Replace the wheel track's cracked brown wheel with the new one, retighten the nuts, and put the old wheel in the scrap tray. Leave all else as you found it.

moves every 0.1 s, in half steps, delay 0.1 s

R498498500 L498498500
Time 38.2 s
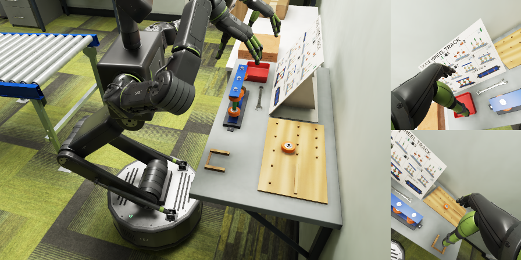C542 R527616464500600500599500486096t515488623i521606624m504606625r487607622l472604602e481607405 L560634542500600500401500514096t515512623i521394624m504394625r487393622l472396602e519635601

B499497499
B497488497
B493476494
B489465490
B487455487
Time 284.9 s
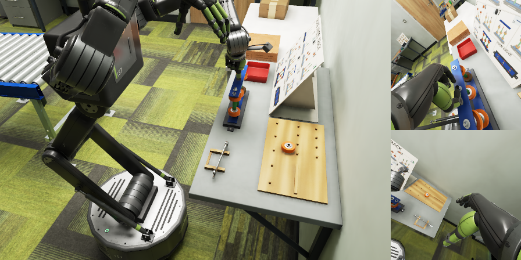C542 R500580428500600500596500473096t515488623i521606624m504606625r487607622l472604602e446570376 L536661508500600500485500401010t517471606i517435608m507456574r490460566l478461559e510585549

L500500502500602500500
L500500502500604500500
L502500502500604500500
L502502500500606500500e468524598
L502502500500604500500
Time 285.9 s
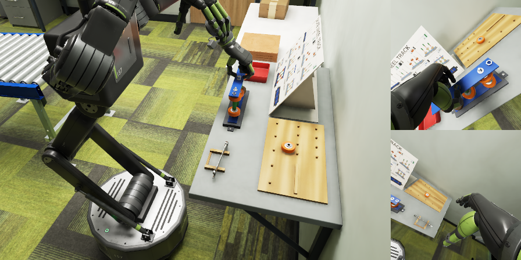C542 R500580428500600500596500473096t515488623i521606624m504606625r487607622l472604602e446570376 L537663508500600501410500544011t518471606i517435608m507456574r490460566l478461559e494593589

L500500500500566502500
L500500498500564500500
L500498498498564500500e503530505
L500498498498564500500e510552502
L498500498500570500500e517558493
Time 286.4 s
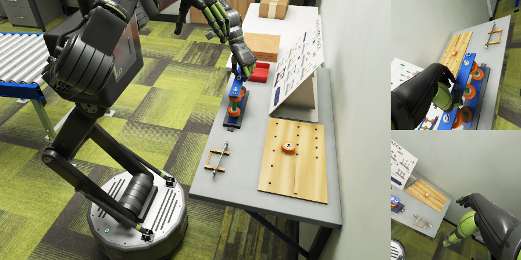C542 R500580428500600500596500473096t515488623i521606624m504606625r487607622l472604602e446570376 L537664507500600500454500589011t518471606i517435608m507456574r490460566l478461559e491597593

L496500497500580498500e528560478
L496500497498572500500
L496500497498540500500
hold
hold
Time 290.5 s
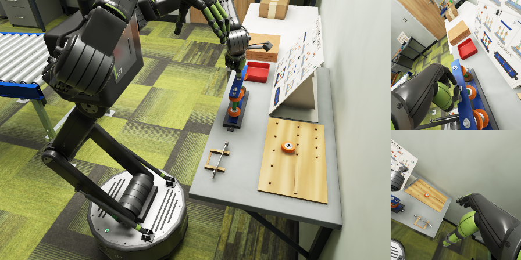C542 R500580428500600500596500473096t515488623i521606624m504606625r487607622l472604602e446571376 L536661508501600500489500401000t518464606i518442608m506457574r490460566l479461560e510585548

hold
L498502502t500507502i499493500
L497504504500508500500
L499504504500544500500t500506501
L501500504500582500500t500502499
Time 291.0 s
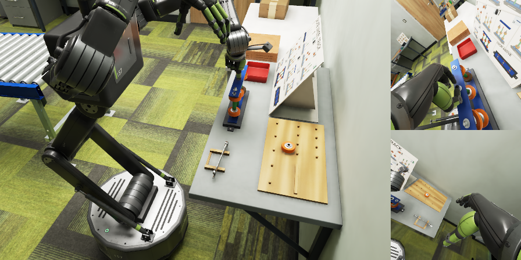C542 R500580428500600500596500473096t515488623i521606624m504606625r487607622l472604602e446571376 L535661508500600500487500401007t518469608i518436608m506457574r490460566l479461560e511586549

L499500504500600500500e483484556
L500500502500604500500
L502502502500604500500e473494577
L502502500500604500500e469516592
L500502498500604500500
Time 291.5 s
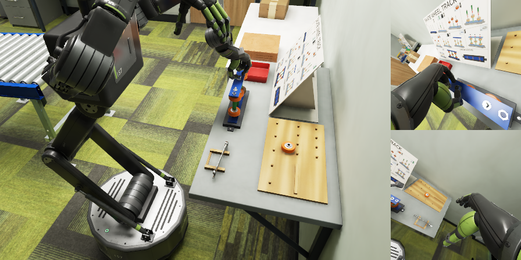C542 R500580428500600500596500473096t515488623i521606624m504606625r487607622l472604602e446571376 L536662508500600500415500447010t517471607i518435608m506457574r490460566l479461560e506583564

L500502500498604500500
L502500500498602500500
L500500500498598500500
L500500498498586500500e466514547
L502498498498572500500
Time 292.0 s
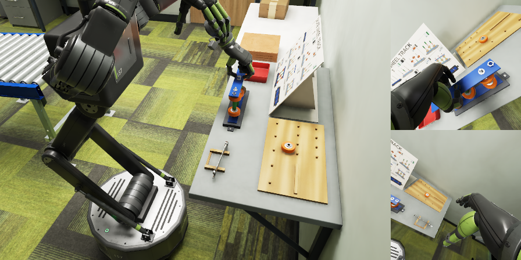C542 R500580428500600500596500473096t515488623i521606624m504606625r487607622l472604602e446571376 L537663508500600501408499540010t517471607i518435608m506457574r490460566l479461560e494591588

L502500498500566500500
L500500498500562500500e494516511
L500498498498562498500e501534508
L498500498498562498500e505548509
L498500498500566500500e514556498
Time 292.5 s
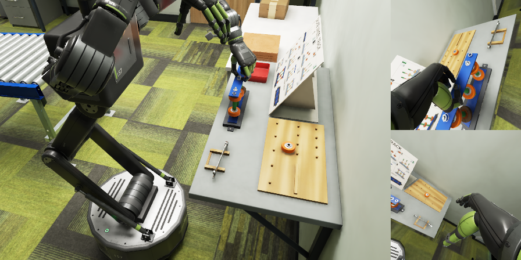C542 R500580428500600500596500473096t515488623i521606624m504606625r487607622l472604602e446571376 L537664507500600500449500586010t517471607i518435608m506457574r490460566l479461560e491595593

L498500498500576500500e522560487
L496500497500580500500
L497500495498556500500
hold
L496498499
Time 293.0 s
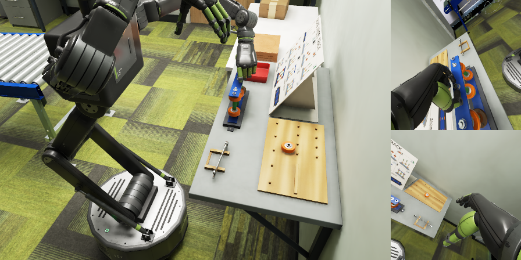C542 R500580428500600500596500473096t515488623i521606624m504606625r487607622l472604602e446571376 L537664506500600499509501600010t517471607i518435608m506457574r490460566l479461560e497606589

hold
hold
L498498500502494500500
L498498498502486500500
L496498497500488500500
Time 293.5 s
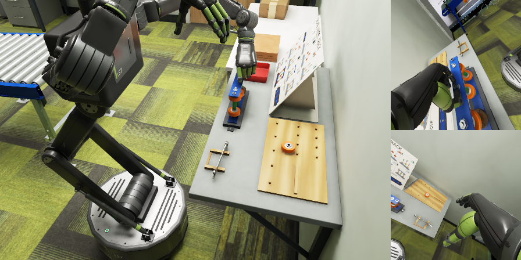C542 R500580428500600500596500473096t515488623i521606624m504606625r487607622l472604602e446571376 L537664507500600500509500600010t517471607i518435608m506457574r490460566l479461560e497606589

L496498499t500496500i501505500
Lt500495500
Li500505500
Lt500502500i500505500
Lt500503499i500505500
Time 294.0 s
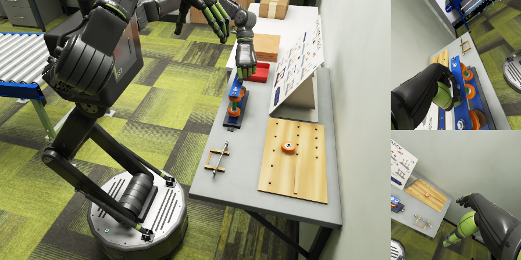C542 R500580428500600500596500473096t515488623i521606624m504606625r487607622l472604602e446571376 L537664507500600500503500600005t517468607i518439608m506457574r490460566l479461560e496606590

Li501506499
Lt500500499i500501499
Lt500497499i500502498m500500499r500500499l500500499
Lt501494498i501504497m500500497r500500497l500500497
Lt501494498i501506497l501500497
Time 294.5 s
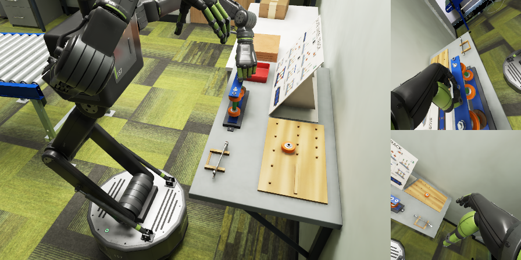C542 R500580428500600500596500473096t515488623i521606624m504606625r487607622l472604602e446571376 L537664506500600500503500600004t517469606i518443608m506457574r490460566l479461560e496606590

L498498500500496498500m500500497r500500497
L498498500500472498500t500495498i501507497m500500497r500500497l501499498
L498498502502444500500m500500497l501500498
L497498504500430500500m500500497r500500497l500500498
L498498502500428500500m500500497r500500497l500500498e484476514
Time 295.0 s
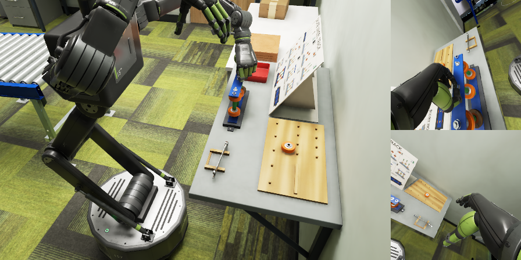C542 R500580428500600500596500473096t515488623i521606624m504606625r487607622l472604602e446571376 L537664507500600501482500598001t517466606i519444608m506457569r490460561l479460555e494605592

L498498502500430500500
L498498502500432500500m500500497r500499498l500499498e498480500
L494500501500428500500
L492498499500424500500
L490498496500418500500t503496498m500499498r499499499l500499499
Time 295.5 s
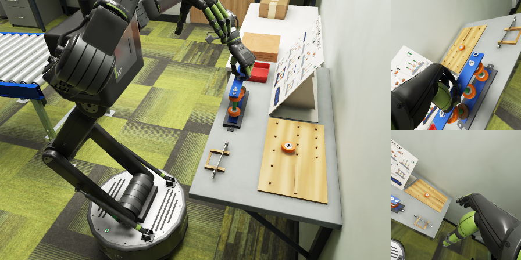C542 R500580429500600500596500473096t515488623i521606624m504606625r487607622l472604602e446570376 L538664508500600500426500567000t515465606i519444608m506456565r491459558l479459552e491600594

L490496496500408500500e543490446
L491498494500396500500e557484424
L491498492502390498500t505497498m500499500r500499499e564486405
L493496493502390498500e560490396
L495496493502424500500e538496427
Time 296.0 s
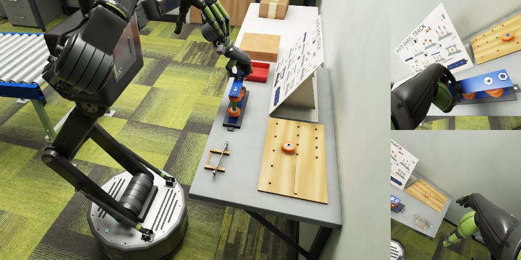C542 R500580429500600500596500473096t515488623i521606624m504606625r487607622l472604602e446571376 L536665509500600499401500485000t515465606i519445607m506455563r490458557l478458552e502598579

L497496491
L499496492502494500500
L499494492
hold
L500492490
